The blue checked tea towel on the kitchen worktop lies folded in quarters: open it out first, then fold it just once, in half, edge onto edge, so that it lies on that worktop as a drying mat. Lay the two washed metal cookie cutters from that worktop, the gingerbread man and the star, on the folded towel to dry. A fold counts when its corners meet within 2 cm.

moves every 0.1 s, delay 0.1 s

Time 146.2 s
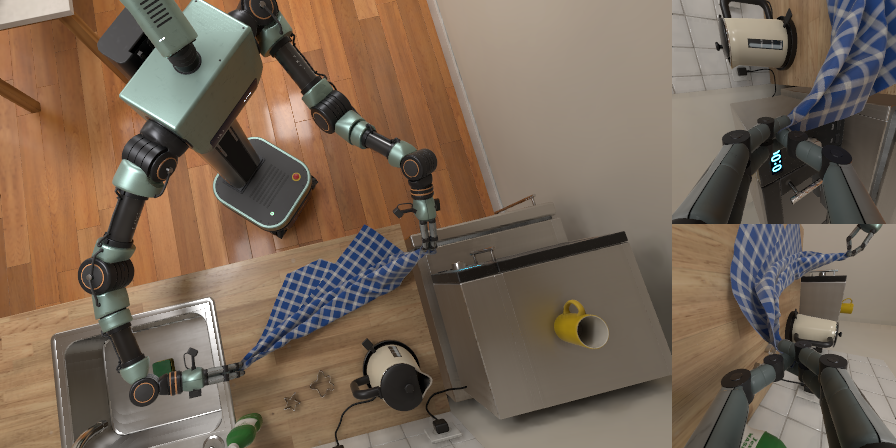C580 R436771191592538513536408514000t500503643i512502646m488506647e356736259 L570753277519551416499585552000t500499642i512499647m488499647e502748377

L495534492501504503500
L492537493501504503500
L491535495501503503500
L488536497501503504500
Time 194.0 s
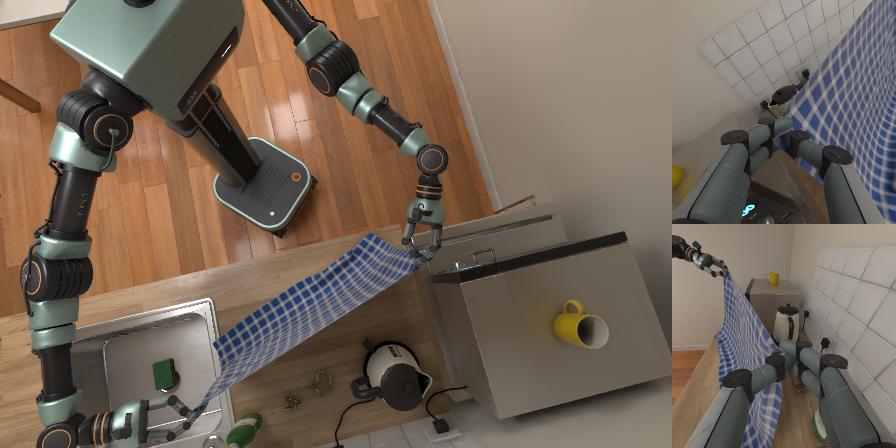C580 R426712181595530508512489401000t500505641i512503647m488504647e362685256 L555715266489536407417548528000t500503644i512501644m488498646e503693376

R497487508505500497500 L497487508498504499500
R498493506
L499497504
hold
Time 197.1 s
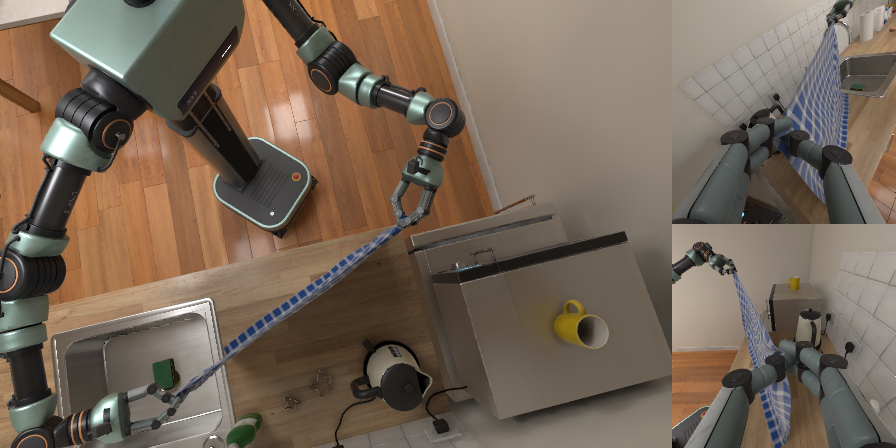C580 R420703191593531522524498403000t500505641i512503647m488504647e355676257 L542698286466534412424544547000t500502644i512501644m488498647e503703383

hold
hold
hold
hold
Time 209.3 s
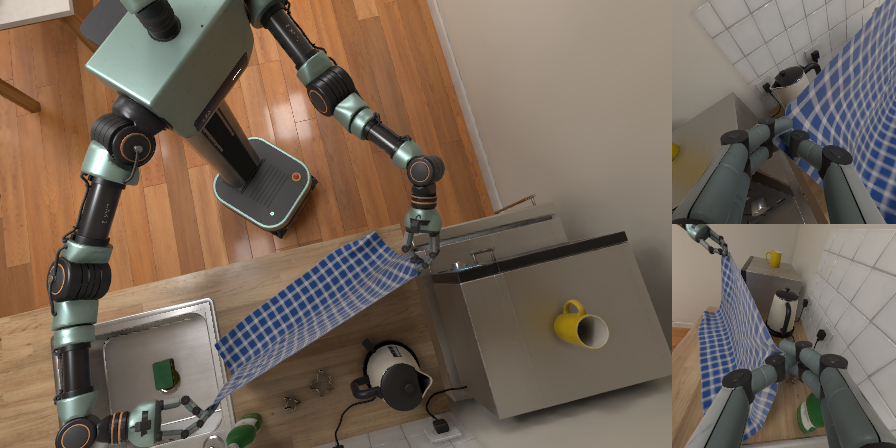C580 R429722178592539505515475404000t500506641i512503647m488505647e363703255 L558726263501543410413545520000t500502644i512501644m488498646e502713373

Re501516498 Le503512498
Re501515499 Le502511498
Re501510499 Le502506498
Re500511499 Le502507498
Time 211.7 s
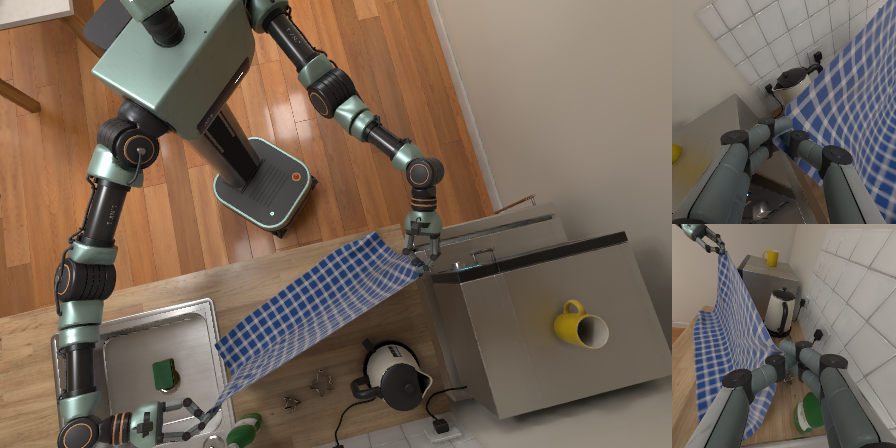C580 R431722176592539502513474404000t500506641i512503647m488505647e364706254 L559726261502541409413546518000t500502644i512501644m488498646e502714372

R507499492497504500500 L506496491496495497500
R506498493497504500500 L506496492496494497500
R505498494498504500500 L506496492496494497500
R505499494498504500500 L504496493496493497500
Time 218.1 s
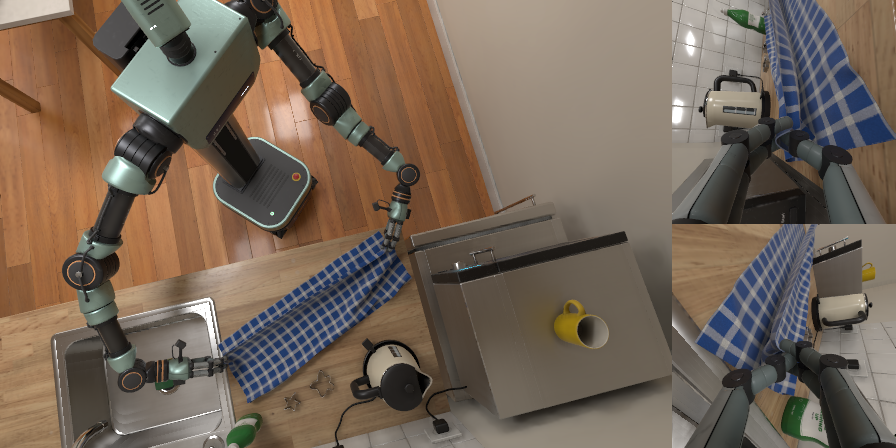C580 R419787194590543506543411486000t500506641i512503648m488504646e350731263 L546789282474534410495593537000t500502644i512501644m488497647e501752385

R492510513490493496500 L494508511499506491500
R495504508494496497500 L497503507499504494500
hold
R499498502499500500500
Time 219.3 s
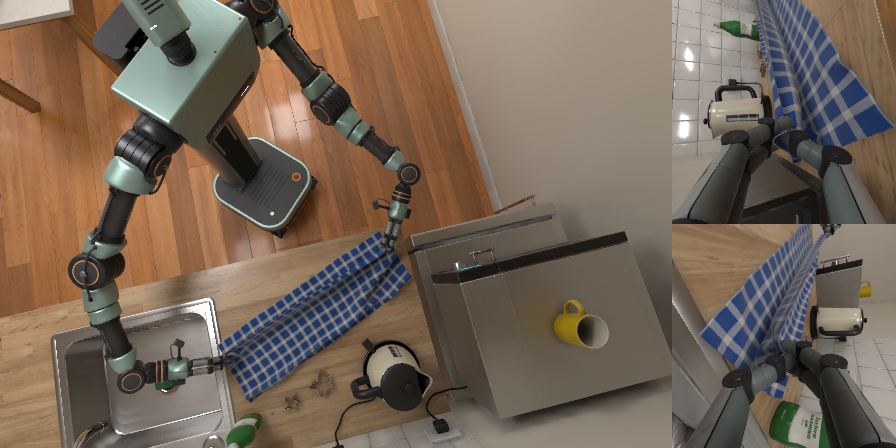C580 R420785193590543509543410495000t500506641i512503648m488504646e353733262 L546786281474535410505594535000t500502644i512501644m488497647e501751384

R511467484503504504500 L510469485499494503500
R511467484503504504500 L510469485499494503500
R511468485503505504500 L510469486499493503500
R511468485502506504500 L510468486499493502500
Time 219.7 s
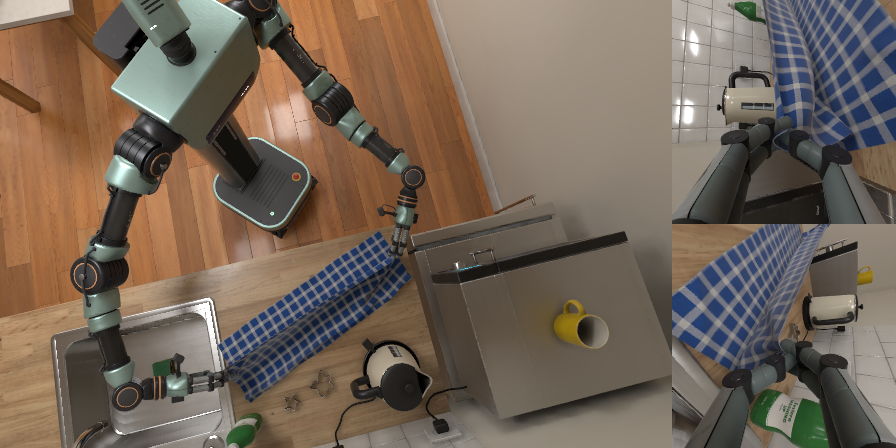C580 R425772185588548507548413488000t500506641i512503648m488504646e357730259 L551774274480533408498594535000t500502644i512501644m488497647e503744381

R510468485501506503500 L510467486498493501500
R510469486501506502500 L510469487498493501500
R510469486501506502500 L510469487498492501500
R511469486500507502500 L510469487498492501500
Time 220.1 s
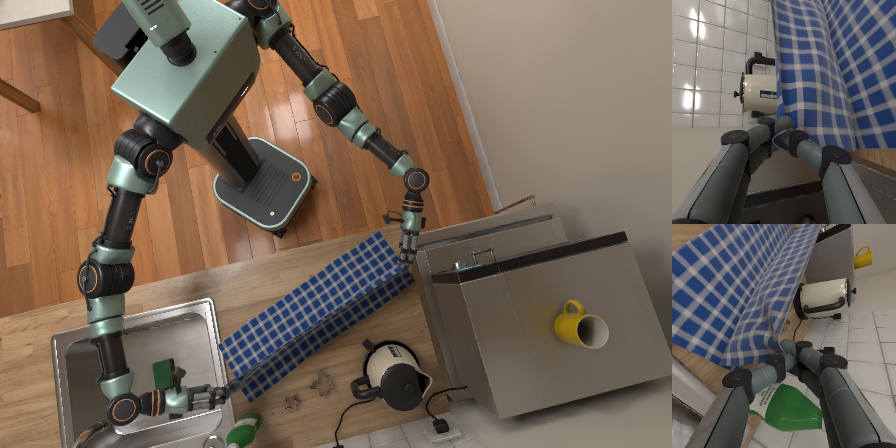C580 R430760178586551501551416482000t500506641i512503648m488504646e362728256 L555762267488531406493594532000t500502644i512501644m488497647e504738377

R512469486500507502500 L510469486497491501500
R511469486499507502500 L510470486497490500500
R512469485498508501500 L510470486497489499500
R512470484497509501500 L510469486496488498500
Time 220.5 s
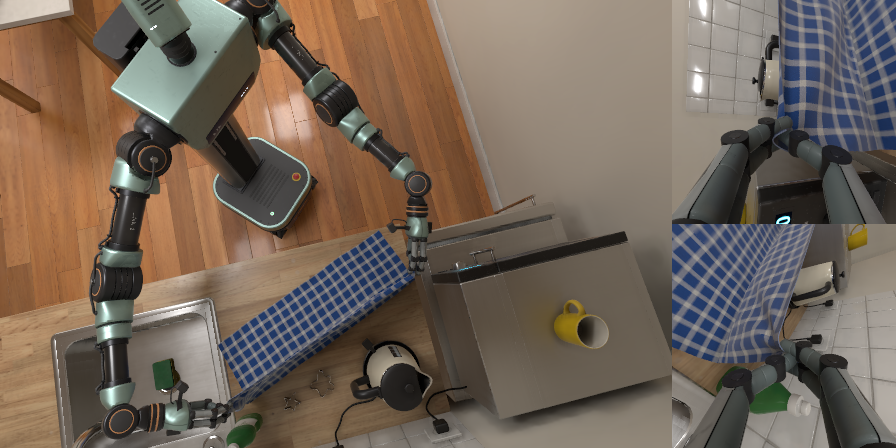C580 R435748171584554493551417477000t500506641i512503648m488504646e370726253 L560750261499528404488595528000t500502644i512501644m488497647e504730374

R513470484497508500500 L510470486496487498500
R512471485497508500500 L509472485496486498500
R510477488497507501500 L508477489496487498500
R507482492497506501500 L505482493497489498500
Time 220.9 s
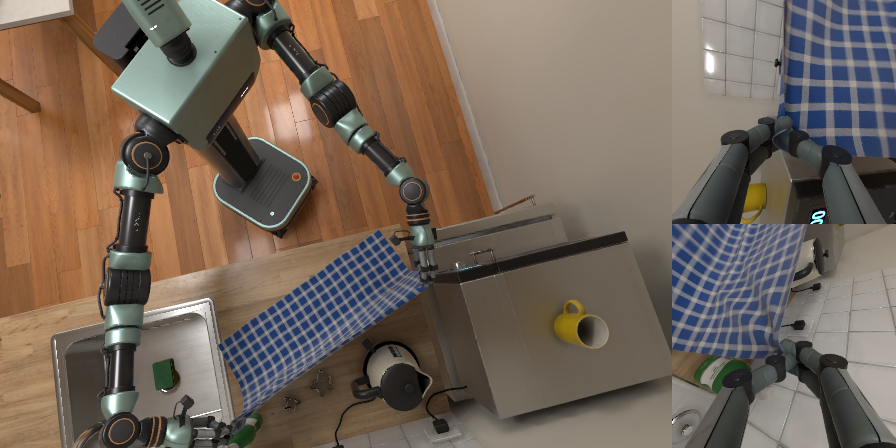C580 R441736163582554482549417473000t500506641i512503648m488505646e379723251 L565739253517523404486597521000t500502644i512501645m488498647e503723370

R504489497 L503489498
L500494502499497499500t500471479
R499498502
hold
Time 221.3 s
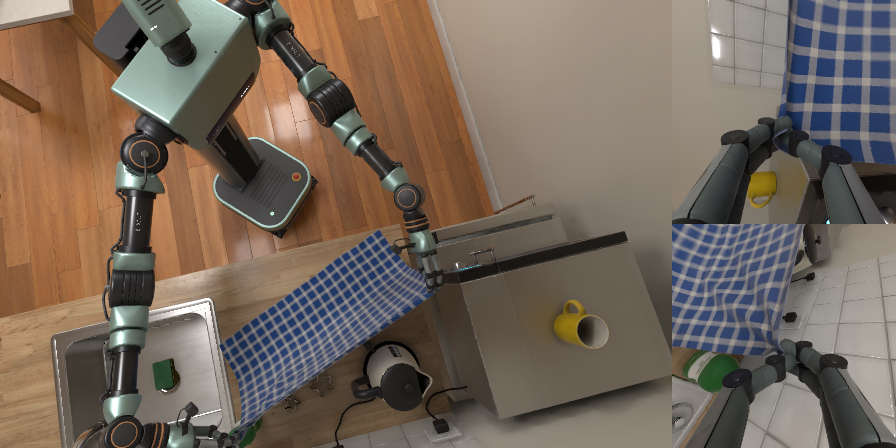C580 R443731160581554476548417473000t500506641i512503647m488505646e382721250 L567734250526520405487598517000t500501644i512501645m488498646e501719368

hold
hold
hold
hold
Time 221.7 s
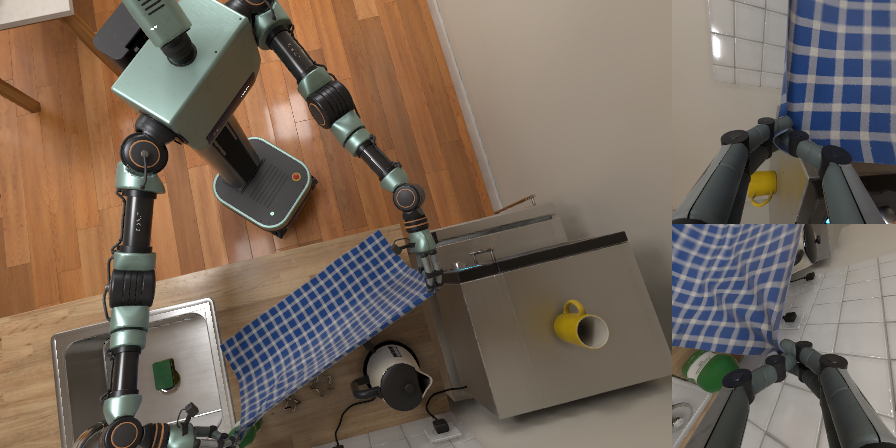C580 R443731160581554476548417473000t500506641i512503647m488505646e382721250 L567734250526520406487598516000t500501644i512501645m488498647e501720368

hold
hold
hold
hold
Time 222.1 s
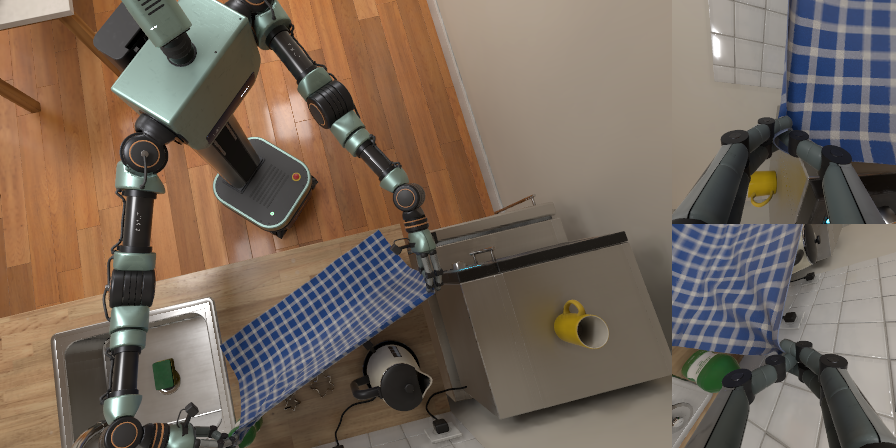C580 R443731160581554476548417473000t500506641i512503647m488505646e382721250 L567734250526519406487598516000t500501644i512501645m488498647e501720368

R498503503 L499502504
R498510503e501510500 L499509504e501504500
R498518503e502518500 L499517504e500517500
R498525503e501524500 L498524504e500523500
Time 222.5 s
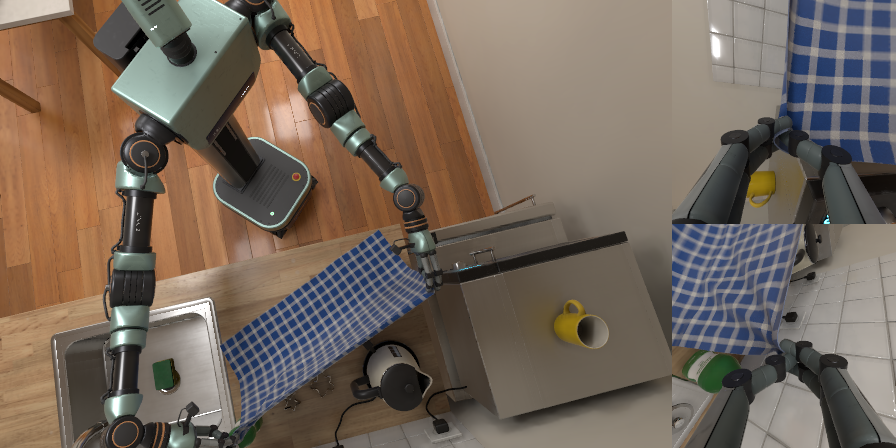C580 R443733160581554476548416473000t500506641i512503647m488505646e382722250 L567736250526519405487598516000t500501644i512501645m488498647e501720368

R499525503e500523500 L499523503e501517500
R498522503e501522500 L499522504e501518500
R498521503e502522500 L499520505e500520500
R498520503e502521500 L498519505e500521500
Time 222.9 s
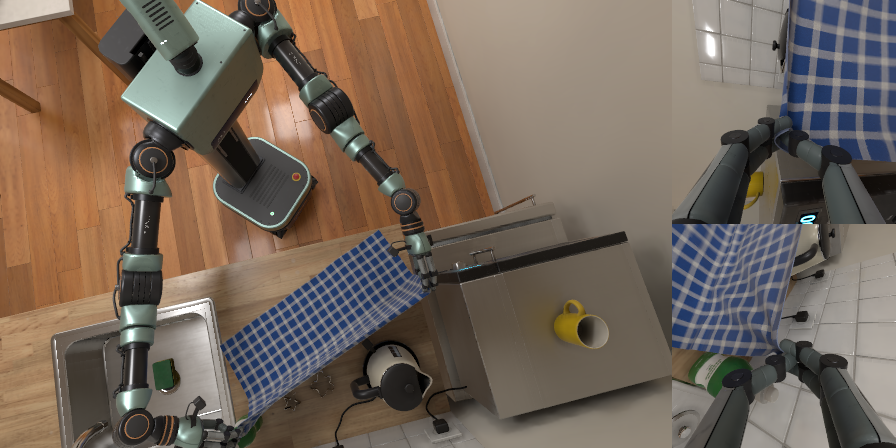C580 R443745160581554476548417473000t500506641i512503647m488505646e382735250 L567748250526520406487598516000t500501644i512501645m488498647e501732368

R498520503e502520500 L499519504e500520500
R498515503e504519499 L499514504e500522500
Re504512499 L499507504e500517500
R499500503
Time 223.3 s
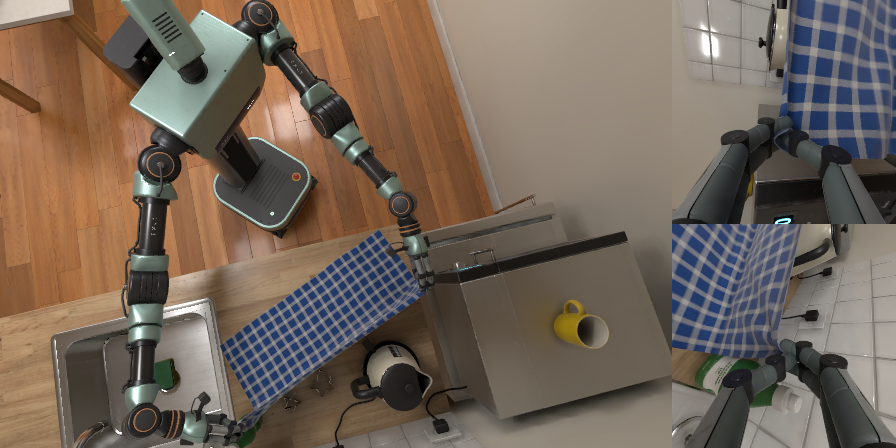C580 R443752160581554476548417473000t500506641i512503647m488505646e382741250 L567755250526520406487598516000t500501644i512501645m488498647e501739368

hold
hold
R498500503
hold
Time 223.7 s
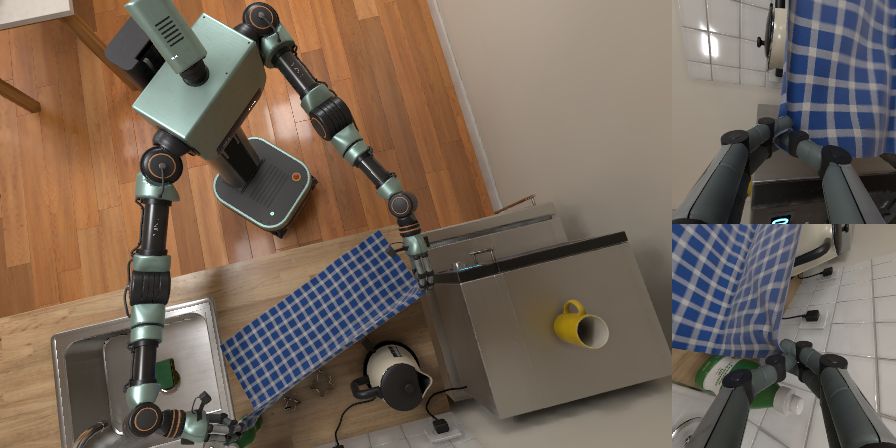C580 R443752160581554476548416473000t500506641i512503647m488505646e382742250 L567755250526519405487598516000t500501644i512501645m488498647e501741368

hold
hold
L498498504
hold
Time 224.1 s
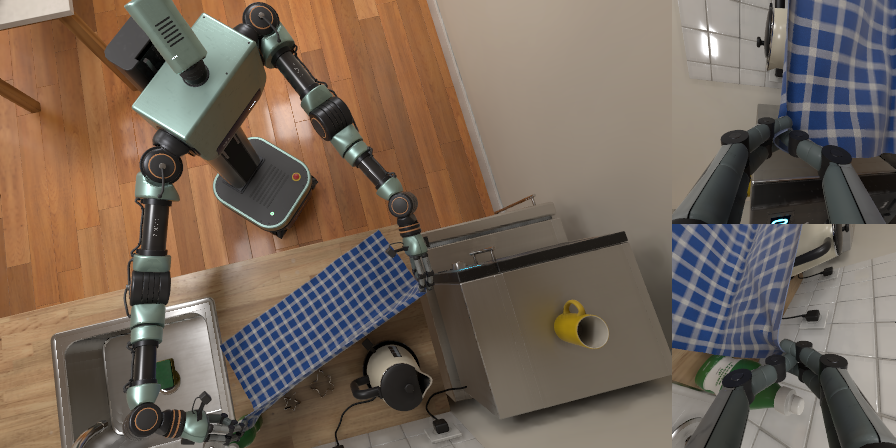C580 R443752160581554476548416473000t500506641i512503647m488505646e382742250 L567756250526519406487598516000t500501644i512501645m488498647e501741368

hold
R496505506499498500500 L496504507501503500500
R493510509499496500500 L494509511503507501500
R489513514500494500500 L491513516504510502500
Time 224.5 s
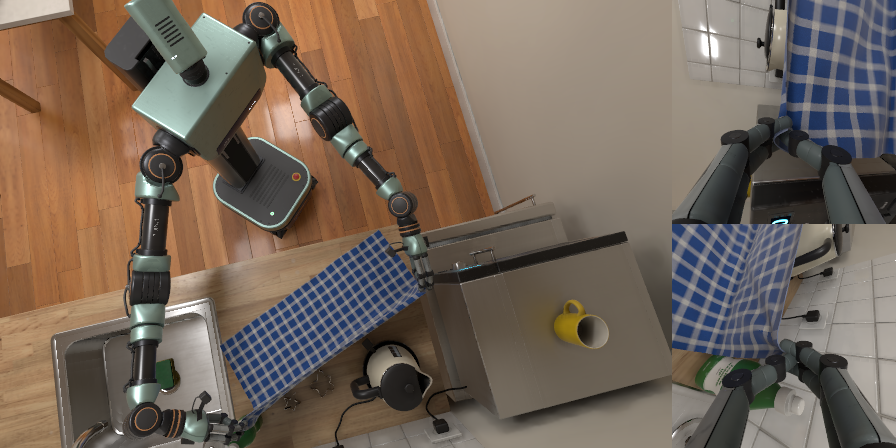C580 R443753160581554477548416473000t500506641i512503647m488505646e381743250 L567756251525520405487598517000t500501644i512501645m488498647e501742368

R487514519500492501500 L489513520504512502500
R485517522500491501500 L488516523504513502500
R485517522500491501500 L487514523504513501500
R485516522500491501500 L487515523504512501500
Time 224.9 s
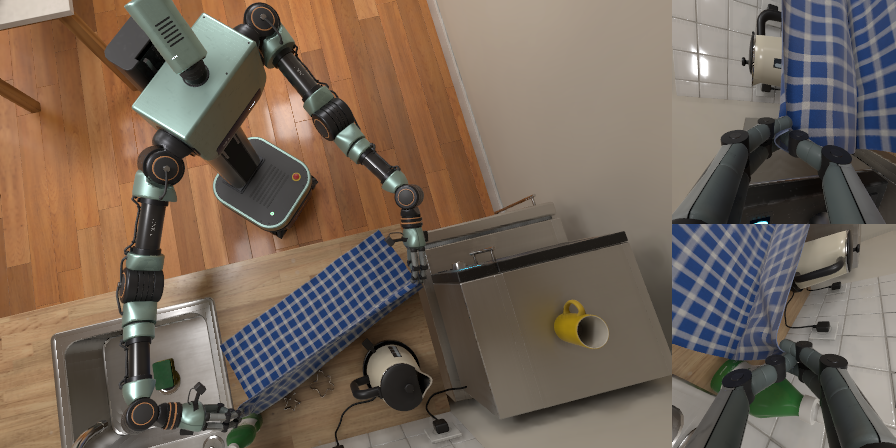C580 R439759166582554485551417478000t500506641i512503647m488505646e374745252 L563762257509526404488596525000t500501644i512501645m488497647e503749372

R485516522501491501500 L487515522504511501500
R484517523501490501500 L487515522504510500500
R484517523500490501500 L488515521504510500500
R484517523500490501500 L487516521504510499500
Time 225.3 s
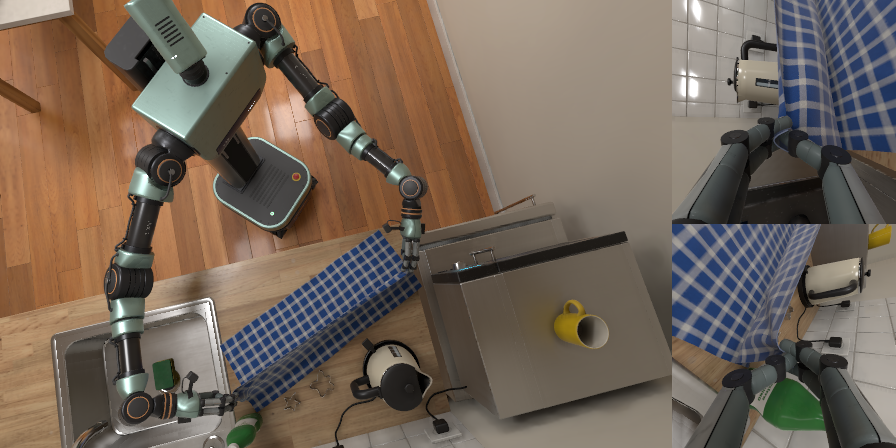C580 R433767174583556495554418484000t500506641i512503648m488505646e365745254 L557769265494532405492594532000t500501643i512500645m488497647e503757375

R485517523500490501500 L488515521503509499500
R485518523500490501500 L488518521503508499500
R485518522499490500500 L489517520503508498500
R486519522499490500500 L489518520504508498500
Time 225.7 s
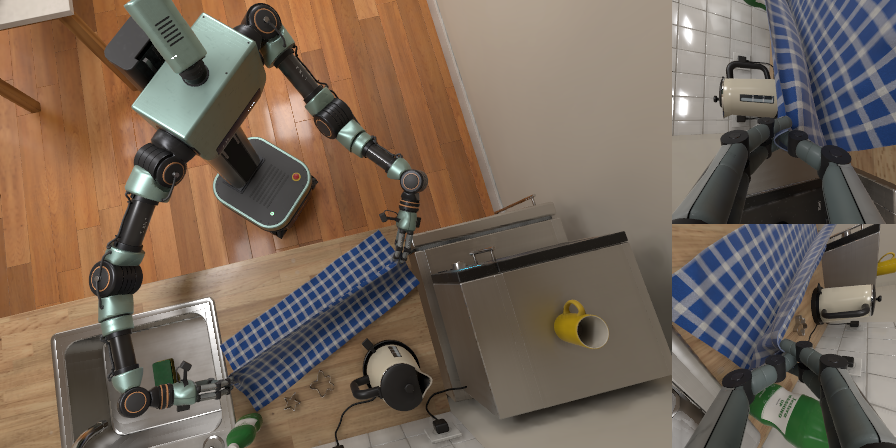C580 R427774182582557506557418491000t500506641i512504648m488505646e358743256 L552776272483536408497593537000t500501643i512500645m488497647e503763379

R486520522499490500500 L489517519504508498500
R486521522499490499500 L489519519503507498500
R487521521498491499500 L490519519503507497500m500528482
R487522520498492498500 L490521518503506497500
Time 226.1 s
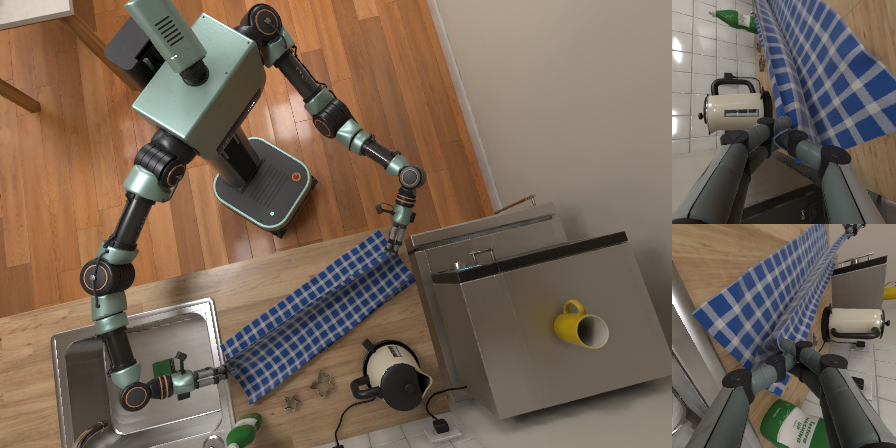C580 R422783190581556516557418500000t500506641i512503648m488505646e355741257 L548784279475541412504591542000t500500643i512500645m488496647e501768381

R488521519498492497500 L491519517503506497500
R489520517498493497500 L492519515503505497500
R491518514497495497500 L494517513503505496500
R492515512497496496500 L495513511502504496500
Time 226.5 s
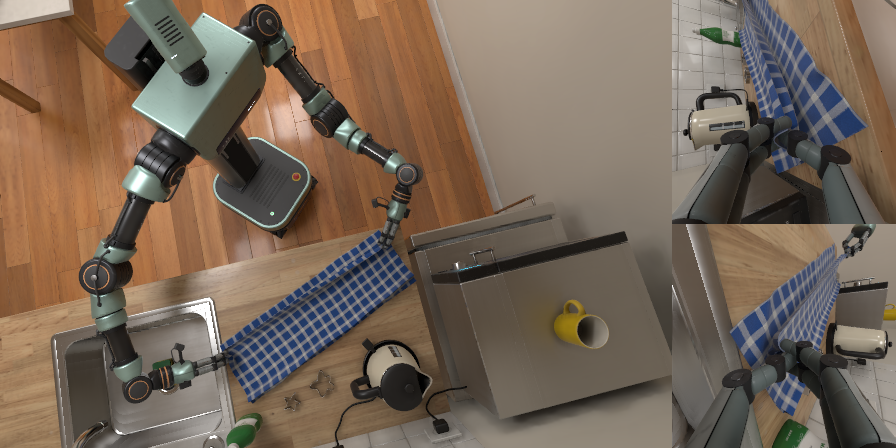C580 R418792196581554523553416508000t500506641i512504648m488504646e353742258 L544793285470546416512589545000t500500643i512500645m488496648e499773384

R494511510497496497500 L496509509502503497500
R496505507497498498500 L498505506502502498500
hold
hold
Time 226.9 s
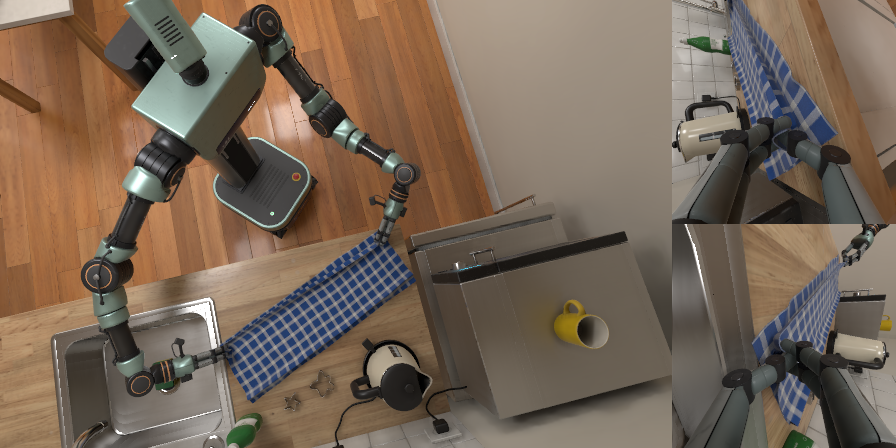C580 R417798199583551524549414513000t500506641i512504648m488504646e352745259 L542798288468549419517587546000t500500643i512500645m488496647e498775385

R498498503500499500500
hold
hold
hold
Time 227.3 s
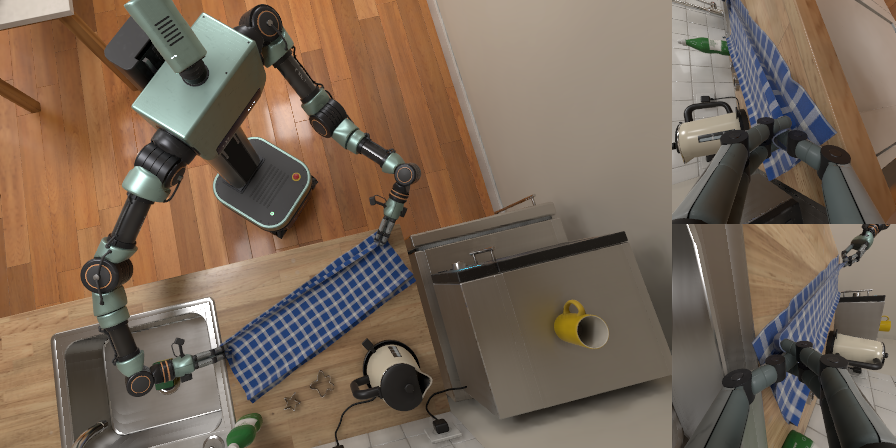C580 R417798199583551524549414513000t500506641i512504648m488504646e352745259 L542798288468550419518587546000t500500643i512500645m488496648e499775385

Rt500523483m500474485 L500498502t500473480m500527482
R498497502t500513490i500481488m500482490 L500497502t500482487i500513491m500519488
R498496502t500493500i500499495m500499497 L500496501t500502498i500497499m500501496
R498496503t500479504i500511498m500510500 L500496502t500516502i500485502m500489499
R498495503t500476505i500513499m500513501 L500496502t500519503i500483502m500487499
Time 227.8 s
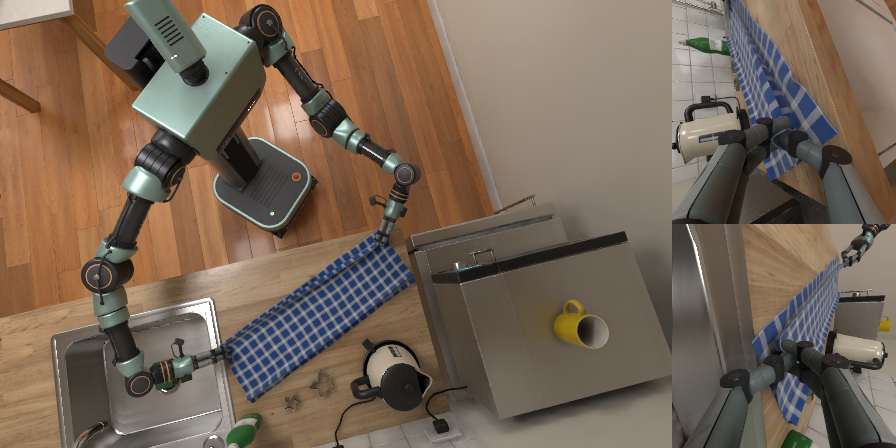C580 R416797199582551525549414513000t500504640i512505647m488505645e352745259 L542797287468550419518587546000t500501642i512499644m488495646e499775385

R498495503t500472507i500514500m500515502 L500496503t500521505i500480504m500488500
R498495503t500478505i500508500m500512501 L500495502t500511502i500490501m500494500
R498495503t500495501i500502500m500503500 L500496503t500502500i500498500m500499500
R496496502t500503500m500499500 L501496504t500498500i500502500
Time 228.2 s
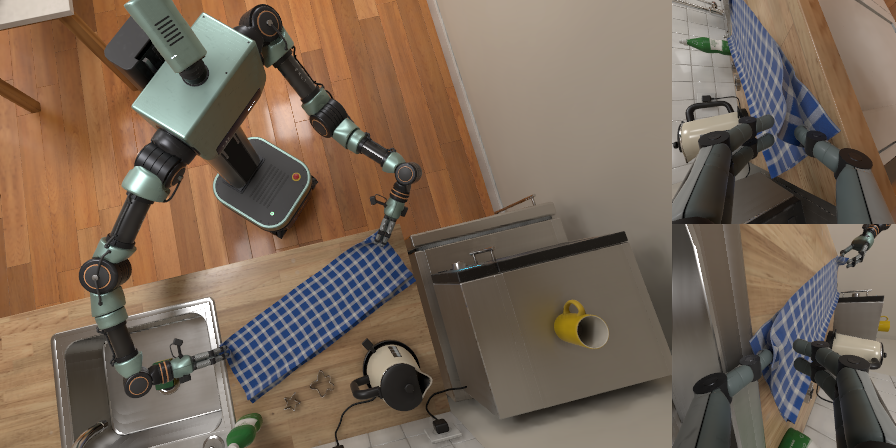C580 R416796199582551525549414514025t500477646i512518646m488519646e352743259 L542796288468550419518587547022t500521646i512481647m488482646e499775385

R494497501t500506500i500498501 L503497507t500497500
R491497499 L505498510
R489497498m500499500 L507499512
R487498497500501498500 L508499513
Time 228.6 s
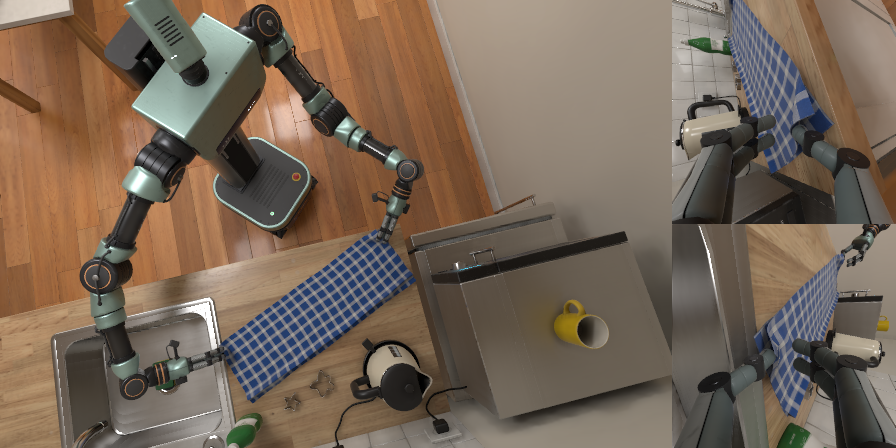C580 R413795197582551525549414514018t500482646i512517647m488517646e352744259 L544795291468550419518587547018t500518646i512483647m488483646e500775386

R487498497500502495500 L509497514
R487496497500503494500 L510495515499500500500
R489492498500503493500 L510492515
R491486499501503493500 L512488518
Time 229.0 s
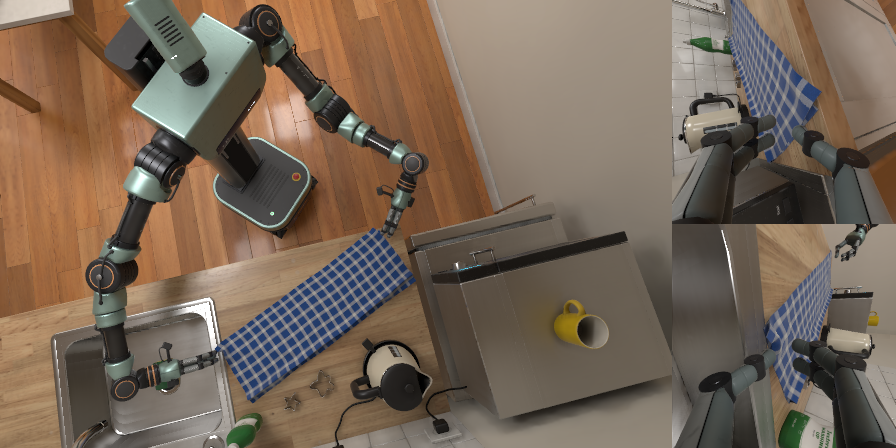C580 R408795195586545522544411512017t500482646i512517647m488517646e354747259 L548794296468549419518587546018t500518646i512483647m488483646e502775389

R494481501501501492500 L513484520
R497475502501500492500 L514480521500501500500
R500473503502499492500 L513478520
R502475504502498493500 L512478518
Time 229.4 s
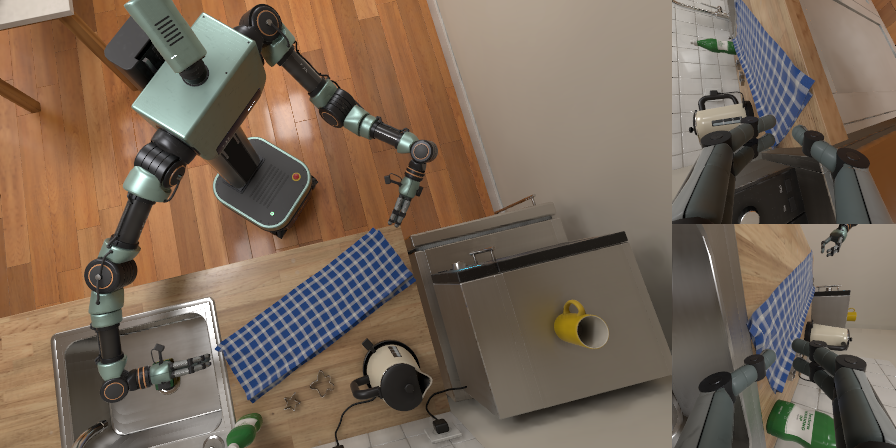C580 R406786194591535521534406510017t500482646i512517647m488517646e353747259 L554787304468549419518587546018t500518646i512483647m488483646e506774393

R503481504501499494500 L509481514
R502488504 L505488508
R500495503500500499500
L499498502
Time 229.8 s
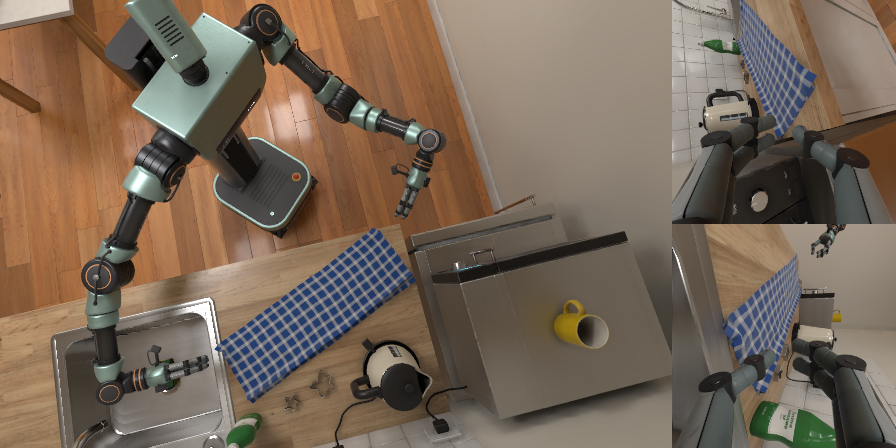C580 R407780195593529523528404509017t500482646i512517647m488517646e353744259 L557781308467549419518587546018t500518646i512483647m488483646e510771395

hold
hold
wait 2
R500497503 L499500501
R501497504
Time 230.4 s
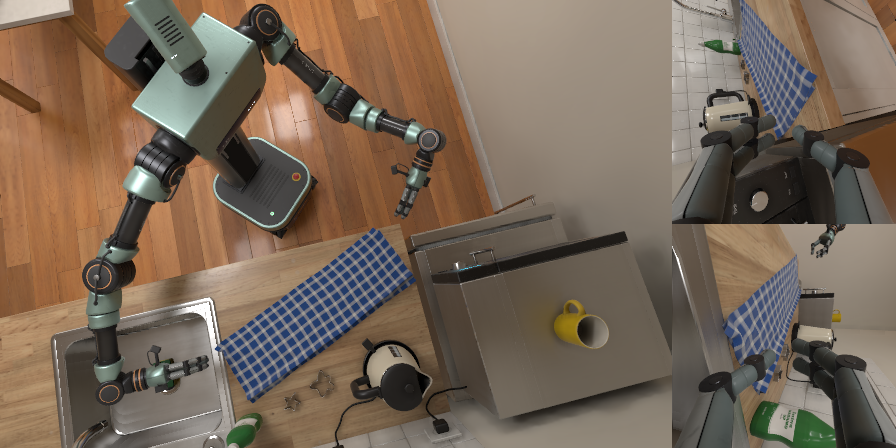C580 R407780194593528523527404509017t500482646i512517647m488517646e353745259 L557781308467549419518587546018t500518646i512483647m488483646e510771396

hold
L500499501
hold
hold
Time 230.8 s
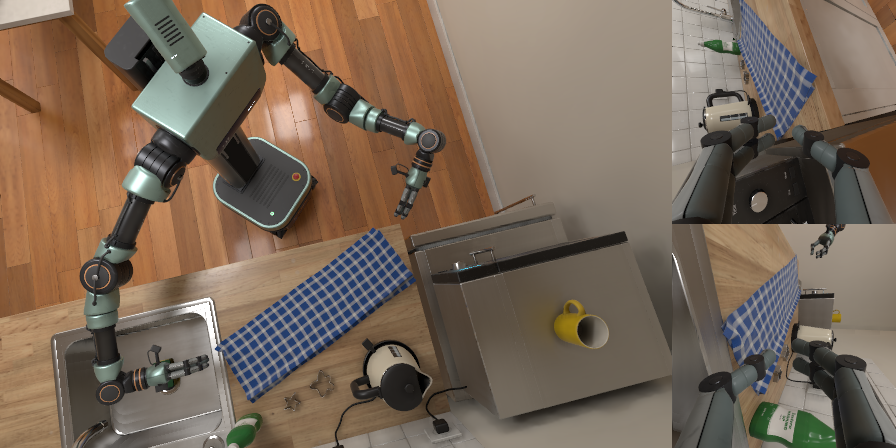C580 R407780195593529523527404509017t500482646i512517647m488517646e353743259 L557781308467549419518587546018t500518646i512483647m488483646e510771395

L492503492502500499500
L485506482504501498500
L480509475505501497500
L481510475506501497500
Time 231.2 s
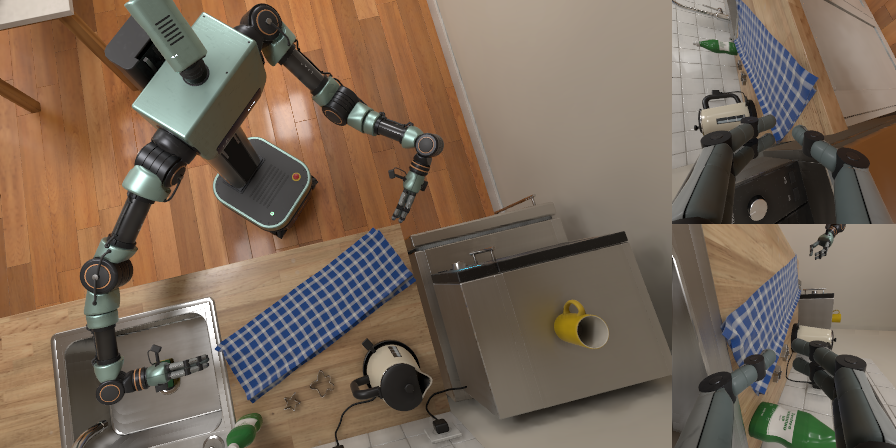C580 R407780195593529523527404509017t500482646i512517647m488517646e353743259 L554783304467552421519585548017t500518646i512483647m488483646e508771392

L480512476507501497500
L481513477506500497500
L482515479506500497500
L483516480506500497500
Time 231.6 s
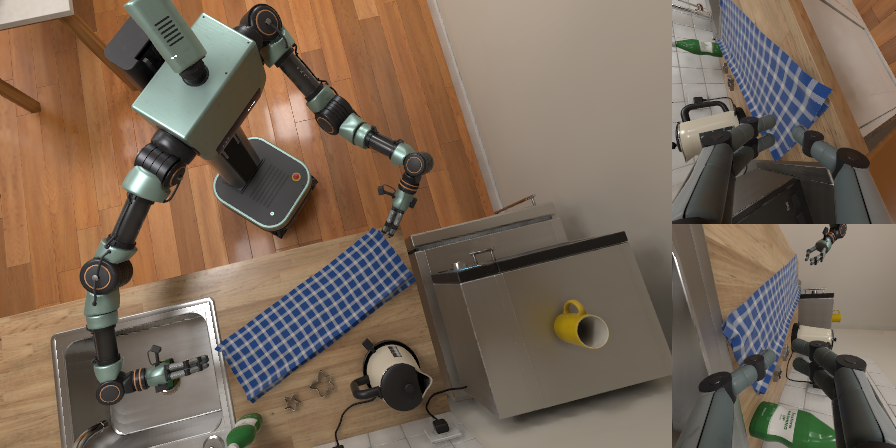C580 R407780195593528523527404509017t500482646i512517647m488517646e353743259 L546788293469560426523580555017t500518646i512483647m488483646e503770384

L484516482506500497500
L486515485505499497500
L492508492
hold
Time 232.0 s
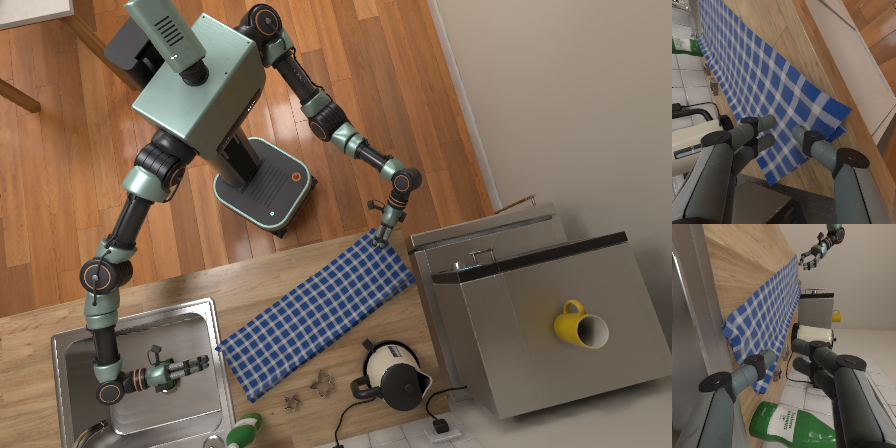C580 R407780195593528523527404509017t500482646i512517647m488517646e353743259 L539796284472568432527574562017t500518646i512483647m488483646e497768378

L500499502
hold
R500498503
L499501502
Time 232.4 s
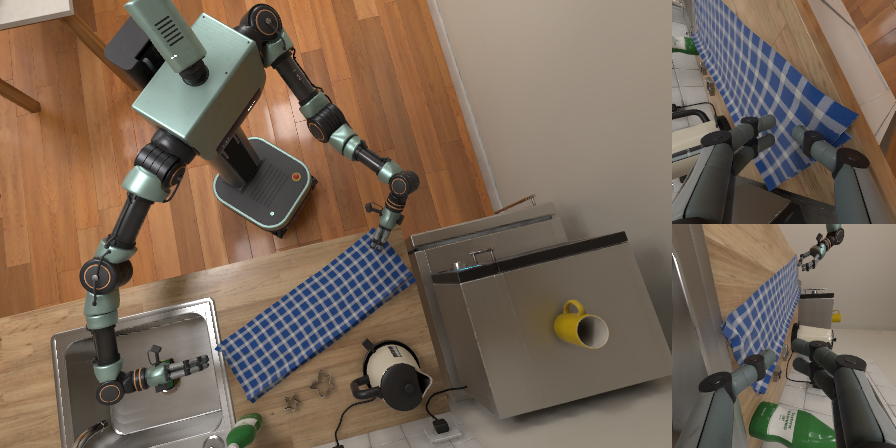C580 R407780195593529523527404509017t500482646i512517647m488517646e353743259 L539797284472568432526573563017t500518646i512483647m488483646e497768378

L499502502
L500502502
hold
L500500502
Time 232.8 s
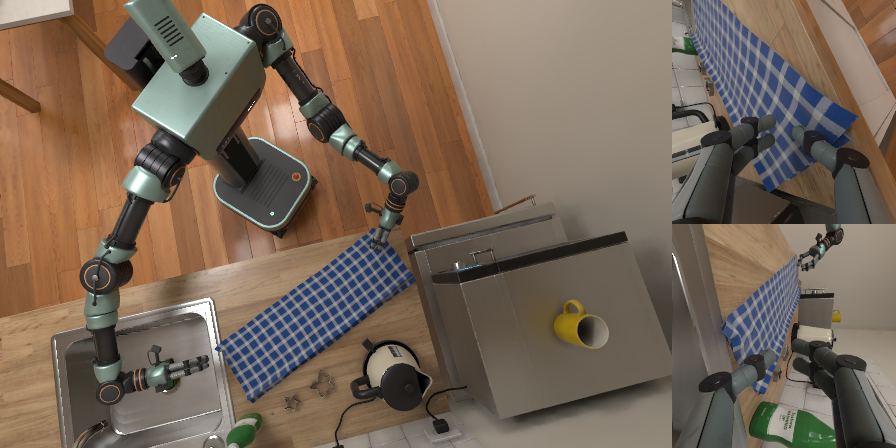C580 R407780195593529523527404509017t500482646i512517647m488517646e353743259 L539798284472568432526573563017t500518646i512483647m488483646e497769378

hold
L500500501
L502500500
L504500499
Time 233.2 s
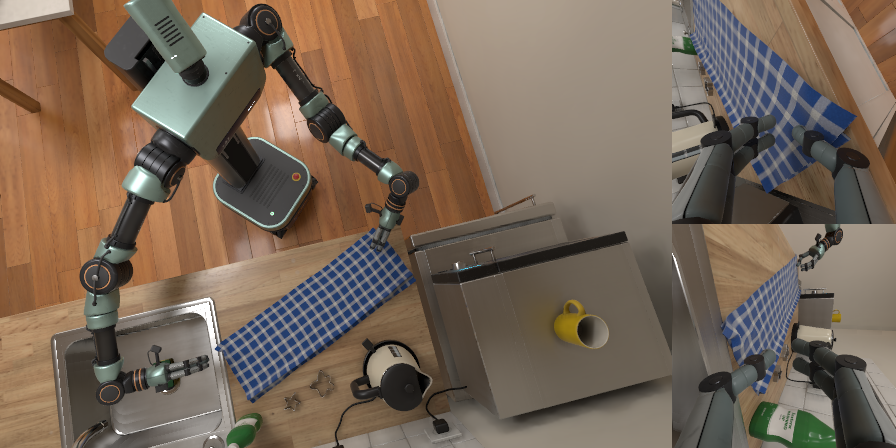C580 R407780195593529523527404509017t500482646i512517647m488517646e353743259 L540798284472568432526573563017t500518646i512483647m488483646e497769378

L505500499
L506500499
L506500499
L506499498
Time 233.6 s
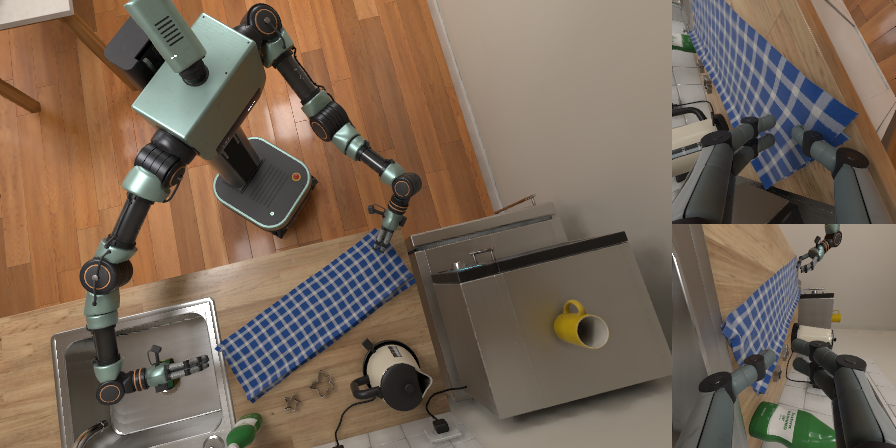C580 R407780195593528523527404509017t500482646i512517647m488517646e353743259 L542799283472568432526573563017t500517645i512483647m488483646e500765377

L505499498t500501500
L504500499
L503500500
Lt500502500
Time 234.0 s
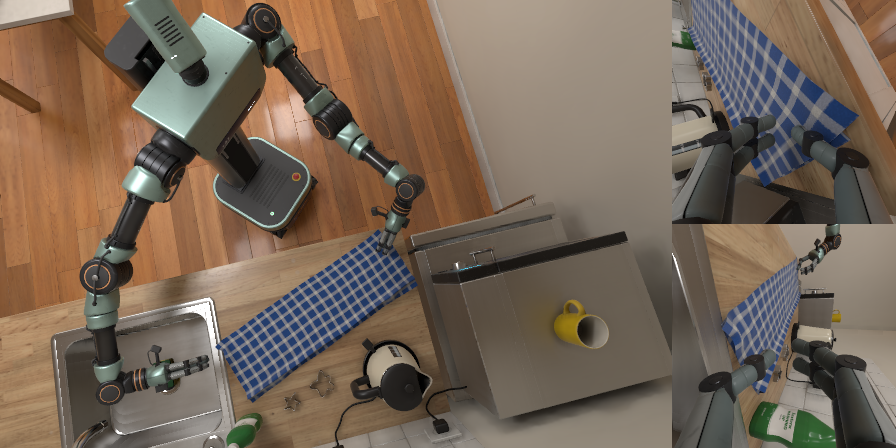C580 R407780195593529523527404509017t500482646i512517647m488517646e353743259 L544799282472568432526573563016t500516645i512483647m488483646e502761377

Lt500503501
hold
hold
L500496502t500503501
L499492503
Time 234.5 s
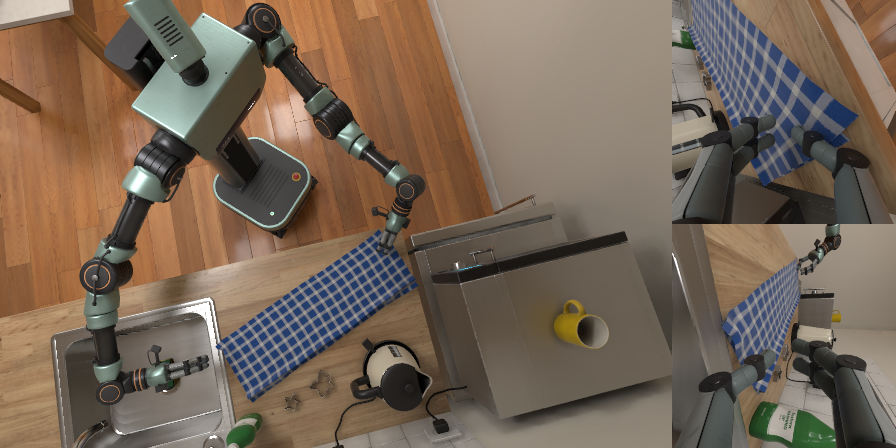C580 R407780195593529523527404509017t500482646i512517647m488517646e353743259 L544799282472568432526573563016t500517645i512483647m488483646e503760377

L497490506t500503501
L493492510t500500501
L490495515t500499500
L489498518
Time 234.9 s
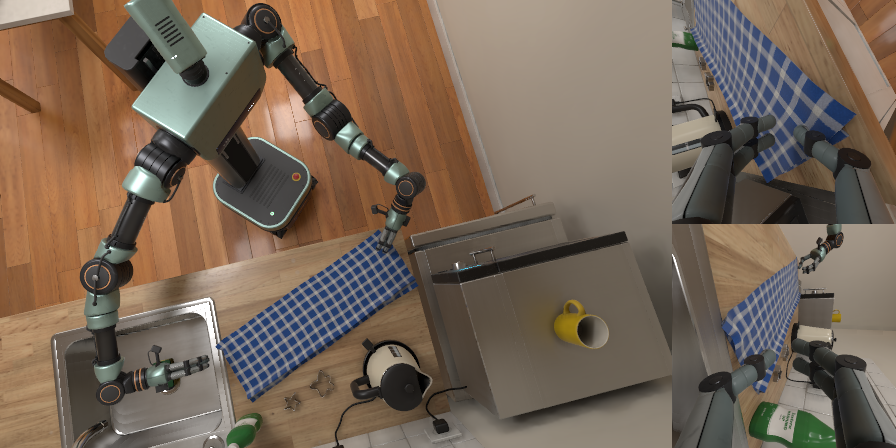C580 R408780195593529523527404509017t500482646i512517647m488517646e353743259 L544796284472568432526573563019t500519646i512483647m488483646e501764377

L489500518t500499499
L490502516
L493503511
L496503507
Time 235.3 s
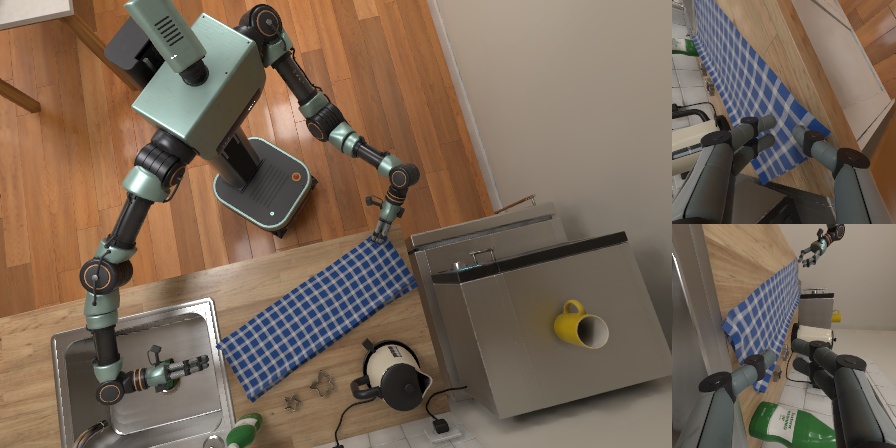C580 R407780195593529523527404509017t500482646i512517647m488517646e353743259 L539796290472568432526573563018t500518645i512483647m488483646e496774381

L498501504
hold
hold
hold
L500500502
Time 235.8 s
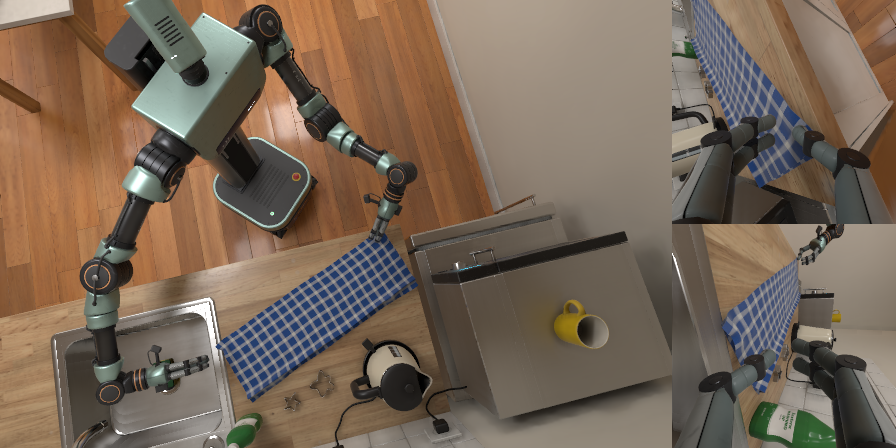C580 R407780195593529523527404509017t500482646i512517647m488517646e353743259 L538798292472568432526573563018t500518645i512483647m488483646e495776381

L500502502
hold
L499501501
hold
